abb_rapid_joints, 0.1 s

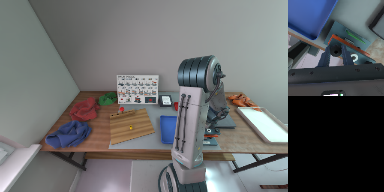R joints -6 29 -56 129 38 41 69, 346 -247 940, 0 0 -100, 56 -83 0, 27. Torso joints 536. Base. Head 0 42. Camera 7 151 1554, 74 0 -67, 0 -100 0
MoveAbsJ [-6.1,28.8,-55.7,128.6,37.8,40.8,69.5], vmax, fine, tool0;
g_MoveTo 27.3;
Set_torso [535.8];
Set_base [0.0,0.0,0.0];
Set_head [0.1,42.0];

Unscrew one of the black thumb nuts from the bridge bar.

MoveAbsJ [-0.7,25.6,-48.9,128.5,31.6,38.5,47.5], vmax, fine, tool0;
g_MoveTo 0.3;
